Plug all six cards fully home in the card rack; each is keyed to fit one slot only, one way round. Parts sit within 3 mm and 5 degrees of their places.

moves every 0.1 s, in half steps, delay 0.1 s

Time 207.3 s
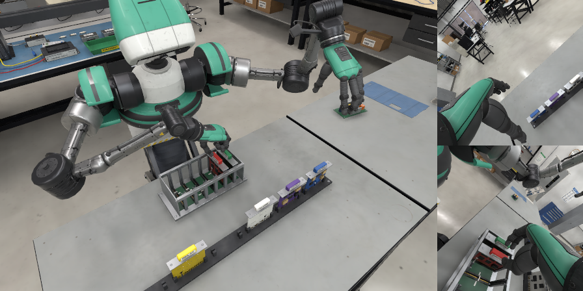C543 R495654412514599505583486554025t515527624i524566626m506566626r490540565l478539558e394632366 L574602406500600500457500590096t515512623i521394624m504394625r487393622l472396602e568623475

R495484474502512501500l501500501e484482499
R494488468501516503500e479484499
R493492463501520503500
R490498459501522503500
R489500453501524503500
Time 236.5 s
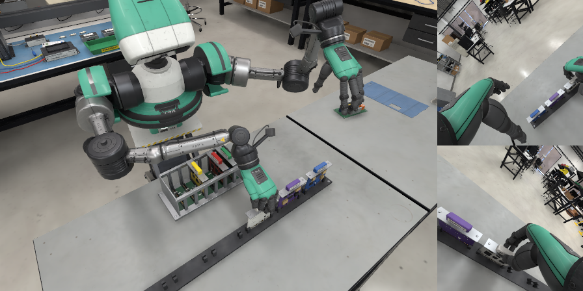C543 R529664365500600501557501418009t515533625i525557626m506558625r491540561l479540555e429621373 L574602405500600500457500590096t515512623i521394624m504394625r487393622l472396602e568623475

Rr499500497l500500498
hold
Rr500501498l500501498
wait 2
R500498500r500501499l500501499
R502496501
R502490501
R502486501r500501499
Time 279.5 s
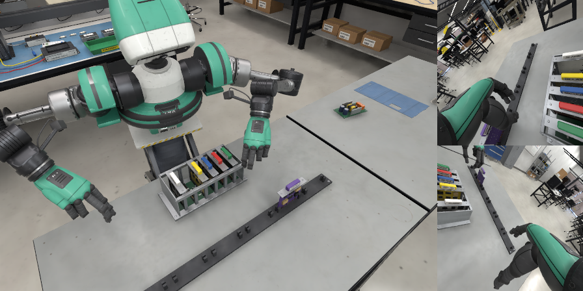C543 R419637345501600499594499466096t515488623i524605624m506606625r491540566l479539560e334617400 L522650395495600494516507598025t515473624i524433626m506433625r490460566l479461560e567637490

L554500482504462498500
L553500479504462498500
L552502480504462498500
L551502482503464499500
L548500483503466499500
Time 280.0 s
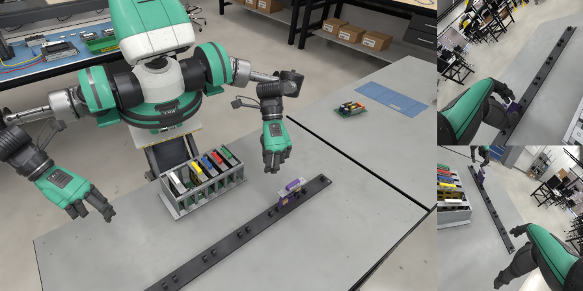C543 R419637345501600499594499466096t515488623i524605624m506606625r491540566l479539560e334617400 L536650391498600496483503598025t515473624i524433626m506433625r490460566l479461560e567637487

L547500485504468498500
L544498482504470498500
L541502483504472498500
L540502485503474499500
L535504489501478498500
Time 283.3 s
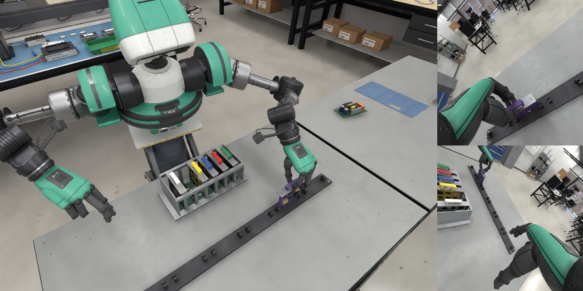C543 R419637345501600499594499466096t515488623i524605624m506606625r491540566l479539560e334617400 L555664384500600500443500582010t515468624i524443626m506443625r490459564l479461558e565642482

Lr500500497
Lr500500497l500500498
Lr500500497l500500498
hold
Lr499499498l500499498
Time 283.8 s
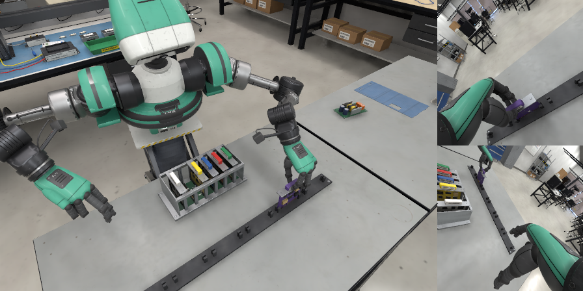C543 R419637345501600499594499466096t515488623i524605624m506606625r491540566l479539560e334617400 L555664384500600500443500582009t515467624i525443626m507443625r491460559l479461554e565642482

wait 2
L498496499m499505498r500499499l500499499
L498494499e503492499
L500492500
L501488503t502486496r500499499l500499499
L499484502
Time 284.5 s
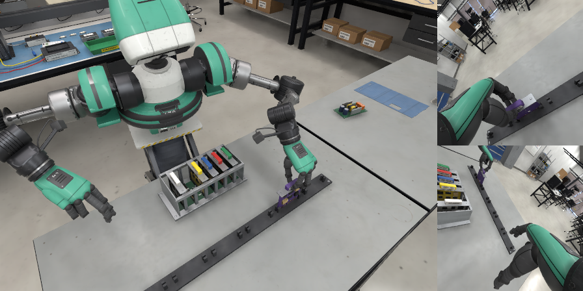C543 R419637345501600499594499466096t515488623i524605624m506606625r491540566l479539560e334617400 L555663384500600500443500582009t515467624i525443626m506443625r490459557l478459552e566641482

L500482500
L500480500
L499478502
L499474502
L500472500
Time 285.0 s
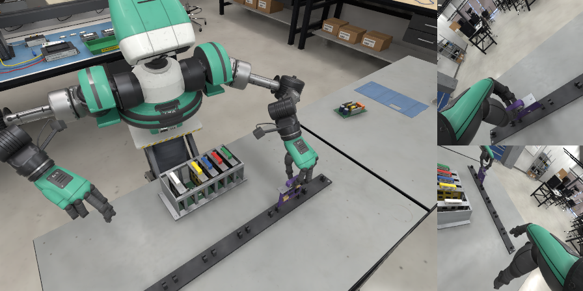C543 R419637345501600499594499466096t515488623i524605624m506606625r491540566l479539560e334617400 L555659384500600500443500582009t516467624i525443626m506443625r490458556l478458551e566640481

L499472502
L497472501
L496470502
L498468503500502500500
L496466507500506500500
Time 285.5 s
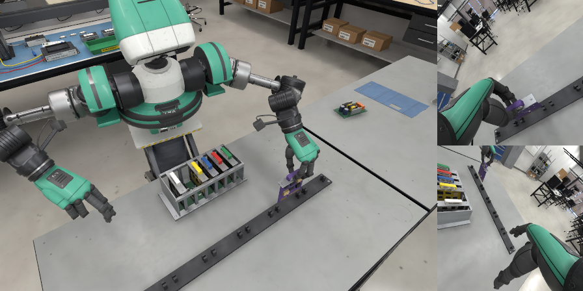C543 R419637345501600499594499466096t515488623i524605624m506606625r491540566l479539560e334617400 L554652384500600500443500582009t515467624i525444626m506443625r490458556l478458551e566639478

L494466510500510500500
L492466514500512500500
L491468515502514501500
L487468518502518501500
L482468517500520500500
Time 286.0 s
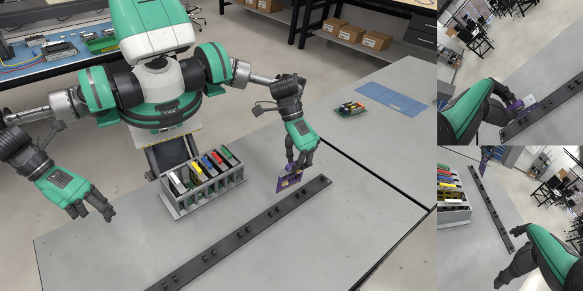C543 R419637345501600499594499466096t515488623i524605624m506606625r491540566l479539560e334617400 L553644387500600500450500587009t515467624i525444626m506443625r490458556l478458551e567636478

L476468516500524500500
L470472514500526500500
L465472511500528500500
L459474510500528500500
L454476509500530500500
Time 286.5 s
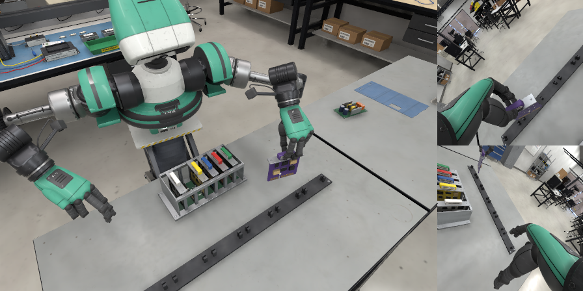C543 R419637345501600499594499466096t515488623i524605624m506606625r491540566l479539560e334617400 L546637390501600500469500595009t515467624i525444626m506443625r490458556l478458551e567634479

L449480511502532501500
L444482507501534503500
L441484504499534502500
L436488501499534502500
L433492501500534500500
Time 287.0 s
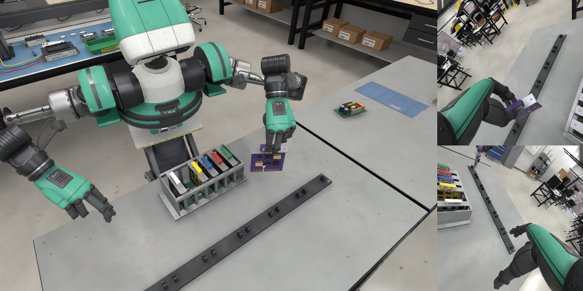C543 R419637345501600499594499466096t515488623i524605624m506606625r491540566l479539560e334617400 L533632392500600500497500600009t515467624i525444626m506443625r490458556l478458551e567634475

L431494502502536501500
L428496502500536500500
L428498502500536500500
L427500500500536500500
L428498498501536503500
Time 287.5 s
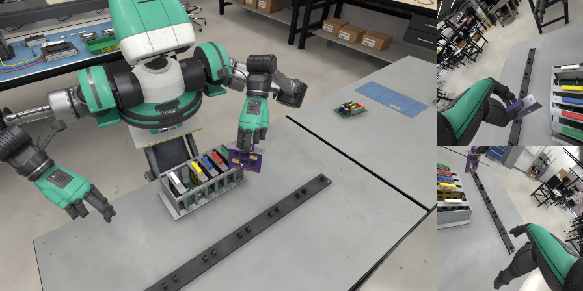C543 R419637345501600499594499466096t515488623i524605624m506606625r491540566l479539560e334617400 L515631393501600500528500596009t515467624i525444626m506443625r490458556l478458551e564636466

L429498496501534503500
L429498496499534502500
L428500498500532500500
L432500500500530500500
L435500502500530500500
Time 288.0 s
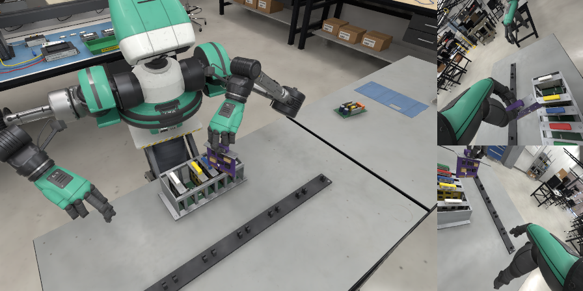C543 R419637345501600499594499466096t515488623i524605624m506606625r491540566l479539560e334617400 L497631392500600500555500583009t515467624i525444626m506443625r490458556l478458551e559637453

L438500502499528502500
L440498503499526502500
L444498503500522500500
L450498502500520500500
L457500501500518500500
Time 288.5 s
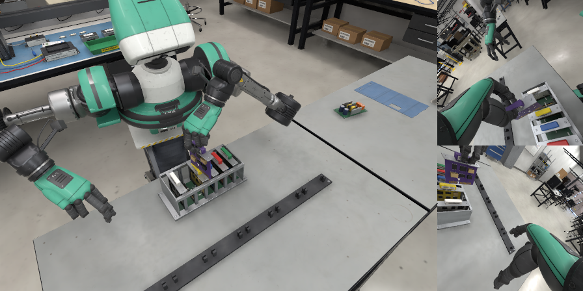C543 R419637345501600499594499466096t515488623i524605624m506606625r491540566l479539560e334617400 L482631392501600500573499568009t515467624i525444626m506443625r490458556l478458551e552637443

L463502503499516502500
L468506506499512502500
L474510508501510503500
L480516509
L485518509500502500500
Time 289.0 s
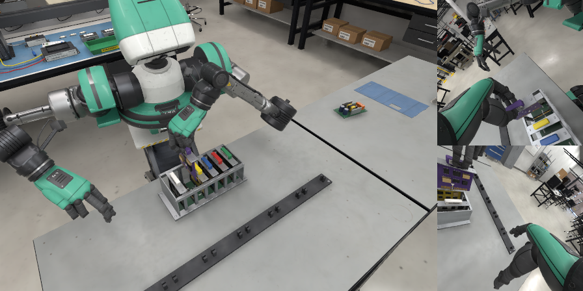C543 R419637345501600499594499466096t515488623i524605624m506606625r491540566l479539560e334617400 L472632393500600500581500558009t515467624i525444626m506443625r490458556l478458551e548638438

L492520509
L495520509
L499520506
L498516503
L499512502
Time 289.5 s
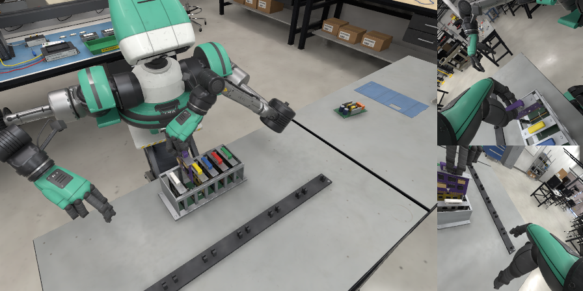C543 R419637345501600499594499466096t515488623i524605624m506606625r491540566l479539560e334617400 L470637395500600500582500557009t515467624i525444626m506443625r490458556l478458551e548641439

L500508500
hold
Lt503485495r500499500
hold
hold
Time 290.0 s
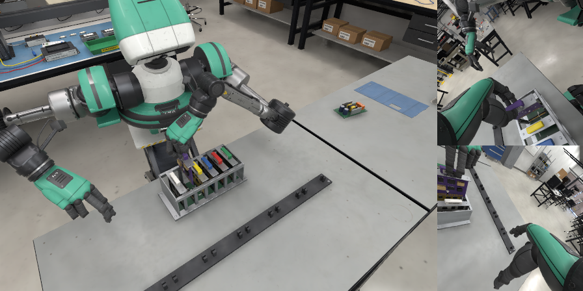C543 R419637345501600499594499466096t515488623i524605624m506606625r491540566l479539560e334617400 L470639395500600500582500557009t515467624i525444626m506443625r490458556l478458551e548642440

hold
L500500500
L500502500501498498500
L500504500501496498500
L500504500
L500504500500496500500
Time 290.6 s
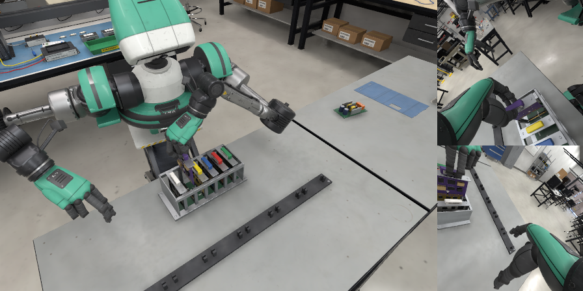C543 R419637345501600499594499466096t515488623i524605624m506606625r491540566l479539560e334617400 L470640395501600501581499558009t516467624i525443626m506442625r490457556l478458551e548642440

L499504502
L499506502
L500508500
L500510500
L500510500
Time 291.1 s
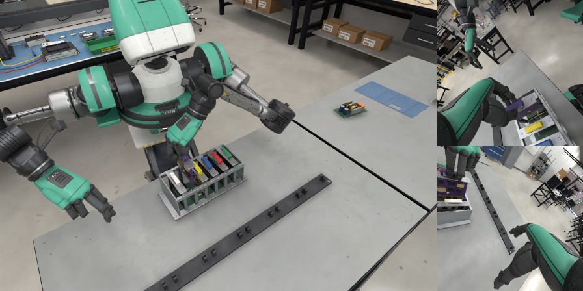C543 R419637345501600499594499466096t515488623i524605624m506606625r491540566l479539560e334617400 L470641395501600501580499560009t516467624i525443626m506442625r490457556l478458551e549643441

L500510500
L500508500
L501508503
L502510501
L500510500
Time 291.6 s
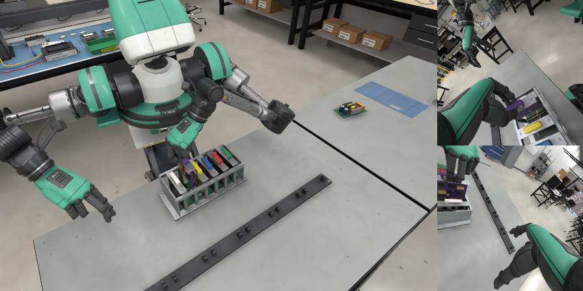C543 R419637345501600499594499466096t515488623i524605624m506606625r491540566l479539560e334617400 L470644395501600501580499560009t516467624i525443626m506442625r490457556l478458551e549644442

L500508500
hold
hold
hold
L500502500
L500506500
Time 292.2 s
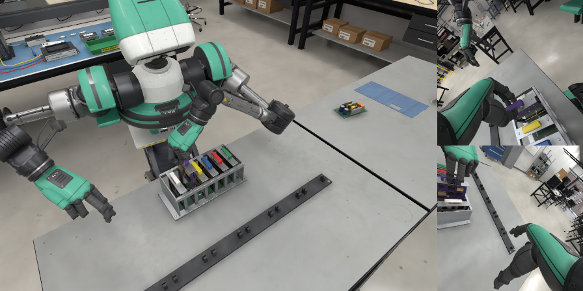C543 R419637345501600499594499466096t515488623i524605624m506606625r491540566l479539560e334617400 L470646395501600501580499560009t516467624i525443626m506442625r490457556l478458551e549645443

L500508500
L502508501
L502510501e506500509
L499512502499500502500
L499510502
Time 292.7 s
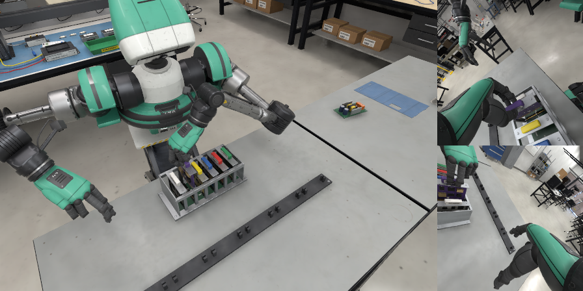C543 R419637345501600499594499466096t515488623i524605624m506606625r491540566l479539560e334617400 L470648395501600501580499560009t516467624i525443626m506442625r490457556l478458551e550646444

L499510502498500503500
L502510501498500503500
L502512501498500503500
L500510500497500505500
L500510500497500505500
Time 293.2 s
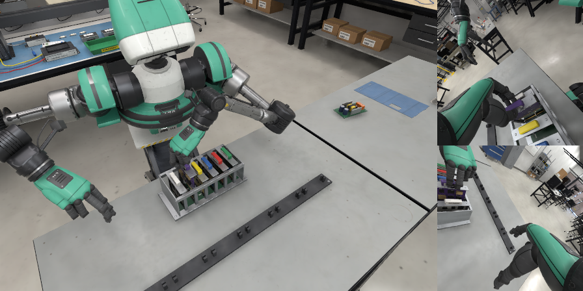C543 R419637345501600499594499466096t515488623i524605624m506606625r491540566l479539560e334617400 L470651395498600499580502560009t516467624i525443626m506442625r490457556l478458551e551648447

L500510500497500505500
L499510502497500505500
L499510502497500505500
L502512501497500505500
L500512500497500505500
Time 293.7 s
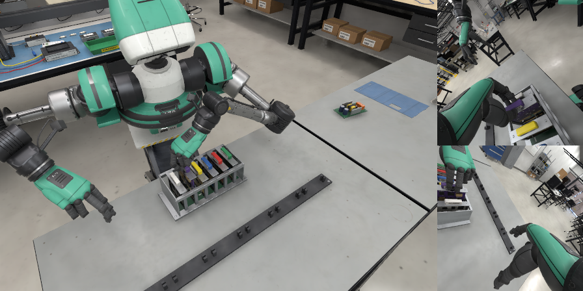C543 R419637345501600499594499466096t515488623i524605624m506606625r491540566l479539560e334617400 L470653395494600496580507560009t516467624i525443626m506442625r490457556l478458551e552651451

L500512500495500504500
L500512500495500504500
L502514501498500503500
L500516500500500504500i497510497
L498498499500500500500
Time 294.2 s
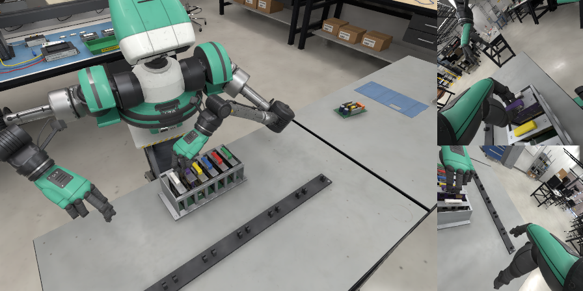C543 R419637345501600499594499466096t515488623i524605624m506606625r491540566l479539560e334617400 L470656395490599493580512559009t516466624i525443626m506442625r490457556l478458551e553653455

hold
hold
L500496500
hold
hold
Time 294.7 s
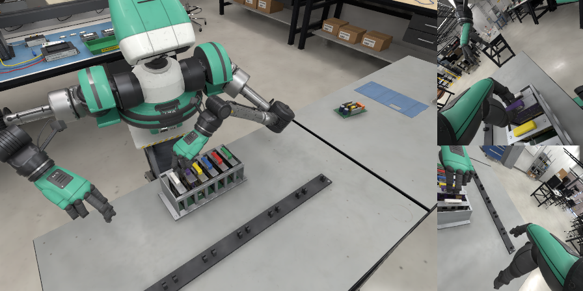C543 R419637345501600499594499466096t515488623i524605624m506606625r491540566l479539560e334617400 L470656395490599493580512559009t516467624i524443626m506442625r490457556l478458551e553654455

L500496500499500502500t503483495i497511496m500507497
L500500500t503480493i497512495m499508496
L500504500499500502500t503479492m499509496
L500508500
L502510501499500502500
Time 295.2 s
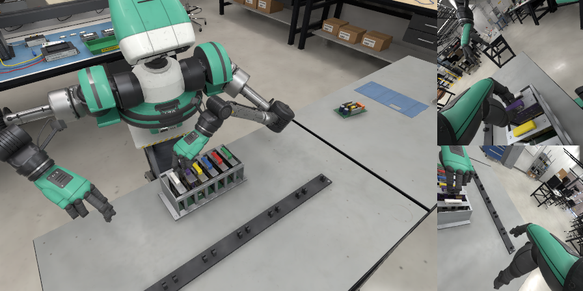C543 R419637345501600499594499466096t515488623i524605624m506606625r491540566l479539560e334617400 L470656395489599492580513559009t515466624i524443626m506442625r490457556l478458551e553654456

L500512500
L499514502
L499514502501500503500
L501516503
L502516501
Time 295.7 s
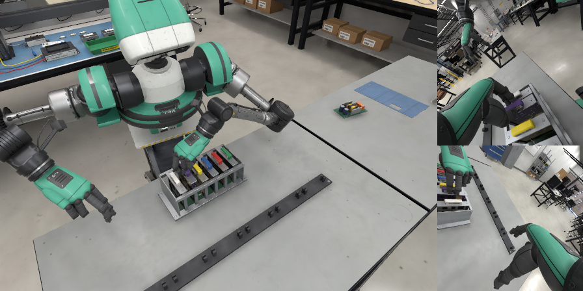C543 R419637345501600499594499466096t515488623i524605624m506606625r491540566l479539560e334617400 L470658395488599492579515559008t515466624i524443626m506442625r490457556l478458551e553655458

L500516500500500500500
hold
L499508502
hold
hold
Lt504472488i496518492m499514493
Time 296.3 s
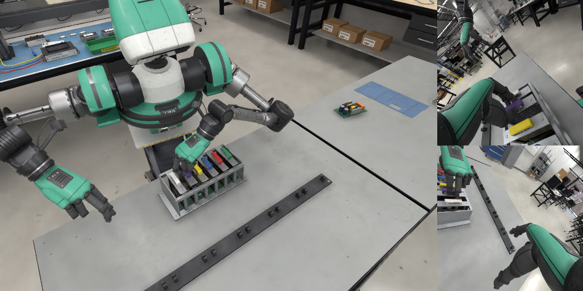C543 R419637345501600499594499466096t515488623i524605624m506606625r491540566l479539560e334617400 L470659395487599491579515559008t515466624i524443626m506442626r490457556l478458551e553656459

Lt505466484i496521490m499517491
hold
hold
L500506500i500520491
L500508500
L500510500
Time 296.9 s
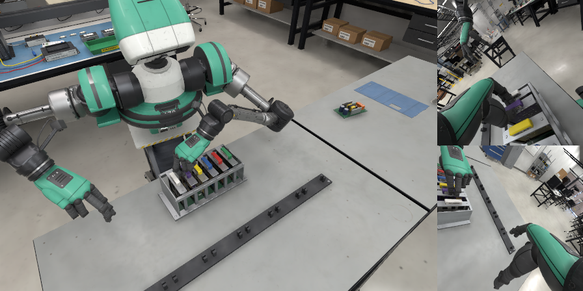C543 R419637345501600499594499466096t515488623i524605624m506606625r491540566l479539560e334617400 L470660395487599491579515559008t514466623i519443626m506443625r490457556l478458551e553656459

L500512500
L500512500
L500512500
L501512498
L501514498
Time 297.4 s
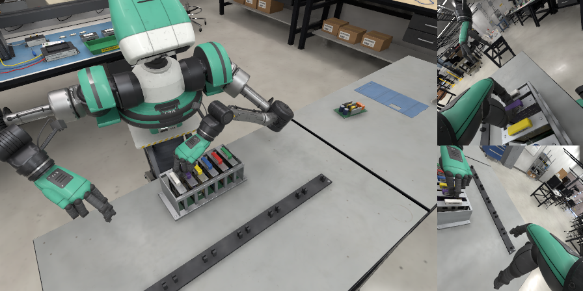C543 R419637345501600499594499466096t515488623i524605624m506606625r491540566l479539560e334617400 L470661395487599491579516559008t513466623i517443626m506443625r490457556l478458551e553656460

L501514498
L501514498
L501516498
L501518498t505466484i502521491
L501518498
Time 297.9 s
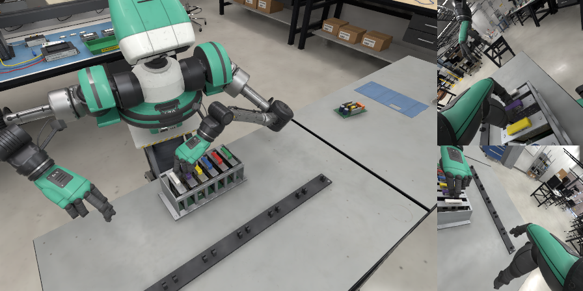C543 R419637345501600499594499466096t515488623i524605624m506606625r491540566l479539560e334617400 L470661395487599491579516559008t513466623i517443626m506443625r490457556l478458551e553657460

L500520500i499520491m499517490
L499518502i493516493
L498518503
L498516503
Li496519492m495518491
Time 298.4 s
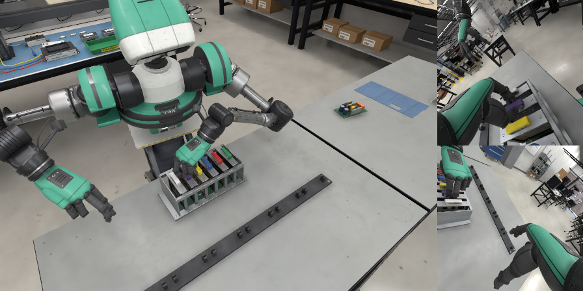C543 R419637345501600499594499466096t515488623i524605624m506606625r491540566l479539560e334617400 L470663395487599491579516559008t516466624i524443626m510443625r490457556l478458551e553657461

hold
hold
Li492516493
hold
hold
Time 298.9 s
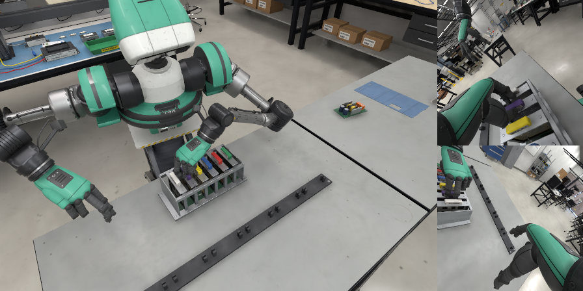C543 R419637345501600499594499466096t515488623i524605624m506606625r491540566l479539560e334617400 L471663395487599491579516560007t516466624i528444626m508443625r490457556l478458551e553657461

L497512501t504467484i494518492m497518490
L497510501
L497506501
L500504500
L500500500
